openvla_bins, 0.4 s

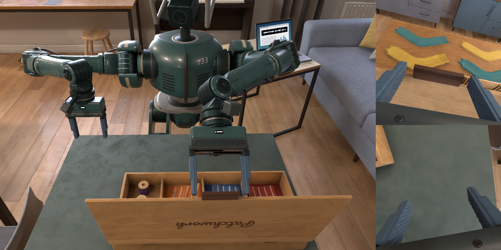R -311 29 905, 0 86 50, -100 1 -1, 80. L 62 122 540, 1 93 -37, -100 1 -1, 88. Base. Camera 746, 0 -79 -62

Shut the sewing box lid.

128 128 128 128 128 128 186 128 130 127 128 128 128 203 128 128 128
